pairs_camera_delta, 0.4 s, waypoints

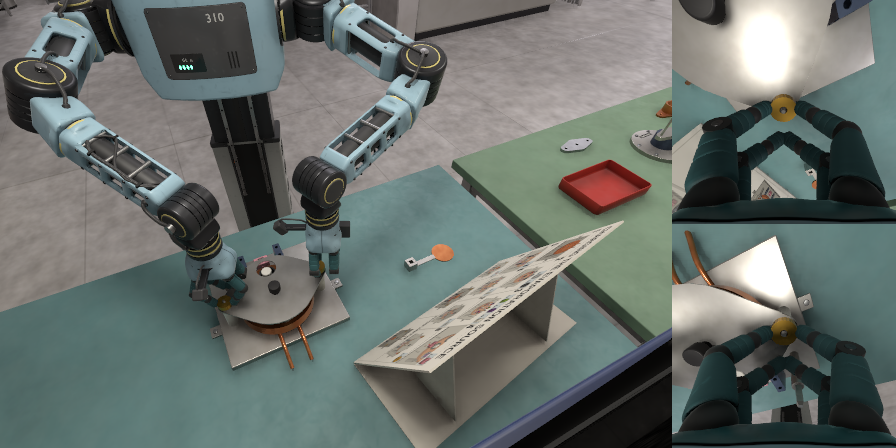R -216 134 728, 4 69 72, -100 7 -2, 20, tips 18 -18 130, 19 19 131, -19 6 126, -19 -4 126. L -19 83 767, 3 69 73, 4 -73 69, 20, tips 19 17 131, 19 -19 131, -19 -5 127, -19 5 127. Base. Camera 1555, -3 -69 -72

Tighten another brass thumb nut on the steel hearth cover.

R: position x=+0 y=-3 z=-2 rotation rx=-0.1 ry=+0.3 rz=+0.3 grip=+8 thumb thumb_x=+0 thumb_y=-5 thumb_z=+1 index index_x=+0 index_y=+5 index_z=+1 middle middle_x=+0 middle_y=+5 middle_z=+1 ring ring_x=+0 ring_y=-5 ring_z=+0 | L: position x=+0 y=-2 z=-1 rotation rx=+0.0 ry=+0.2 rz=+0.4 grip=+8 thumb thumb_x=+0 thumb_y=+5 thumb_z=+0 index index_x=+0 index_y=-5 index_z=+0 middle middle_x=+0 middle_y=-4 middle_z=+0 ring ring_x=+0 ring_y=+4 ring_z=+0 | base forward=+0 left=+0 turn_left=+0.0
